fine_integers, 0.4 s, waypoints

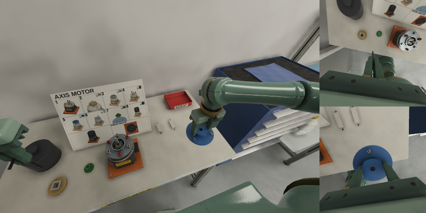R 341 -276 190, 1 0 -100, 0 -100 0, 56. L 345 267 312, 1 0 -100, 0 -100 0, 4. Base. Camera 120 -26 628, 66 -21 -72, -31 -95 0
34138,-27588,18995,31405,5,100,5574,34487,26663,31168,31409,-38,107,436,0,0,0

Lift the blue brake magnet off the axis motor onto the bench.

33819,-28524,9323,31369,-156,67,4570,34488,26814,31084,31407,-41,105,0,21,-59,0
